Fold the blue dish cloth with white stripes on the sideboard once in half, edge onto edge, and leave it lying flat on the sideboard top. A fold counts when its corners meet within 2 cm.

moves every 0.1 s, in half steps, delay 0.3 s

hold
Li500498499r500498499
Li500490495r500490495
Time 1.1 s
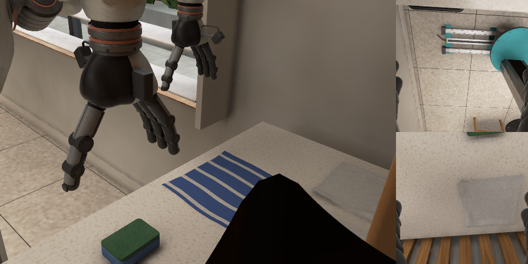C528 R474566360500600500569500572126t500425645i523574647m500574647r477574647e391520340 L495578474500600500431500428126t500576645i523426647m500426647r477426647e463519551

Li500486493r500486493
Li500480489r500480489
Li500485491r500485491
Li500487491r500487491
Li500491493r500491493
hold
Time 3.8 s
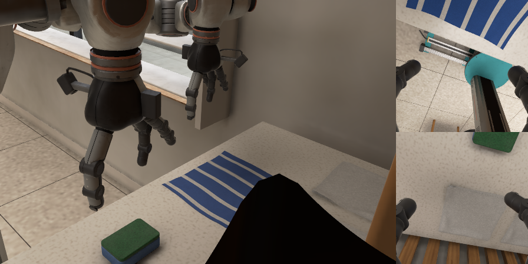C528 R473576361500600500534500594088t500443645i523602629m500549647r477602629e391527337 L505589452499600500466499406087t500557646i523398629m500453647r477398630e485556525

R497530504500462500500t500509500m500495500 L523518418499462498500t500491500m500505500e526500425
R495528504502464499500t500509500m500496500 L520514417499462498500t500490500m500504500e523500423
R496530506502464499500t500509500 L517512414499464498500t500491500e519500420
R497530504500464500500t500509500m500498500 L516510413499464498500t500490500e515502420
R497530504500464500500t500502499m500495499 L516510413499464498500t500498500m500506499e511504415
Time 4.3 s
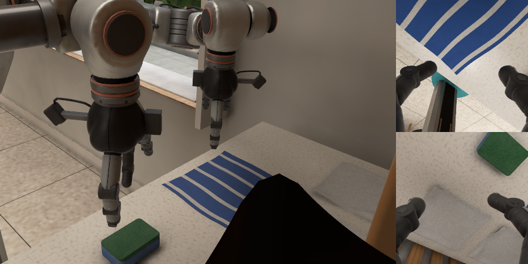C528 R473584362500600500498500600062t500454645i523602629m500534647r477602629e391532336 L512594429499600500502500400062t500546645i523398629m500467647r477398630e493557504

R497530504500462500500t500509498i500498502m500483496r500498502 L515506411499462498500t500491499i500502502m500517496r500502502e509490416
R497530504500462500500t500504500i500501500m500500501r500501500 L513504407499462498500t500496500i500500499m500499500r500500499e505482413
R497526504500468500500t500502500m500503501 L510502418499468498500t500494499i500501500m500502499r500501500e500492420
R497520504500476500500t500502501m500508502 L506500437499476498500t500499500i500498498m500491502r500498498
R499512503500484500500m500504500 L504500463499484498500i500498498r500498498
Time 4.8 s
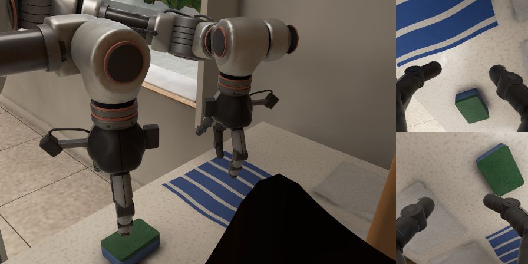C528 R472593364500600500463500593042t500464644i523602630m500524645r477602630e391537335 L517597404499600501537501407041t500536645i523398630m500477645r477398630e496555479

L504498485i500498498r500498498
Rt500501500 Li500497497r500497497
L498500501i500497498r500497498
Li500497498m500499500r500497498
Li500496496r500496496 B500504504
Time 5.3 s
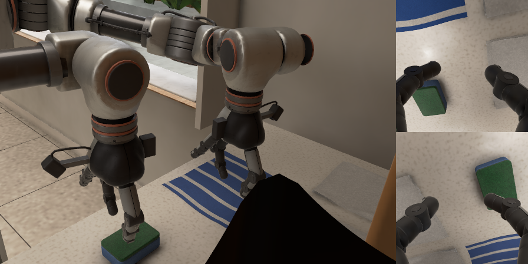C528 R471597364499600500448500585047t500466645i523603629m500531647r477603629e391538335 L518597392500600501552501415046t500534645i523402633m500469647r477402633e495555470

B500515517
Li500497497r500497497 B499531533
B500544547
B502551555
B503551556
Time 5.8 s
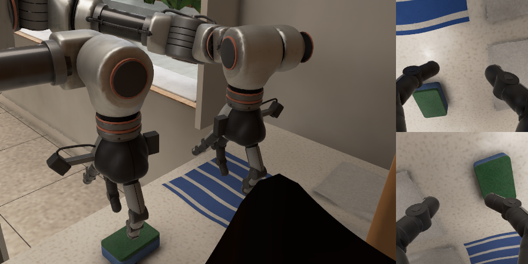C528 R476597370500600501445499584047t500467645i523603629m500531646r477603629e401538342 L521596399501600501555501416047t500534645i523401632m500468647r477401633e498555482

B505545549
B506533537
Li500496496r500496496 B504518522
hold
hold
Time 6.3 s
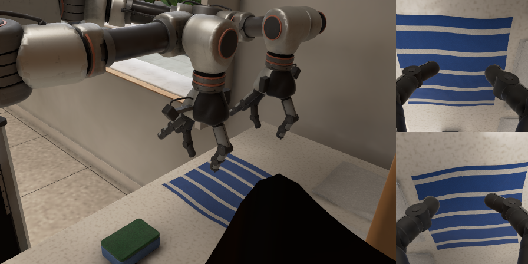C528 R509597419499600499430500571047t500467645i523603629m500531646r477603629e438538373 L547597457500600500570500429047t500534645i523400632m500468647r477400632e507555529

hold
L500500500500500500500
hold
R503502505500500500500
R500500500 L500500500
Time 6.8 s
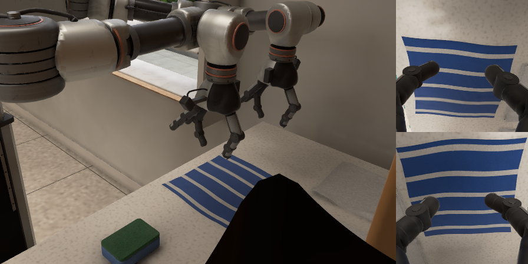C528 R510596422500600500428500570047t500467645i523603629m500531646r477603629e440538374 L548596461500600500572500430047t500534645i523400632m500468647r477400632e507555531

hold
hold
hold
R497526499500502500500t500505500m500495500 L495526494500496500500t500495500i500497497m500505500r500497497
R495554494500506500500t500511500m500490500 L486554485500494500500t500490500m500511500
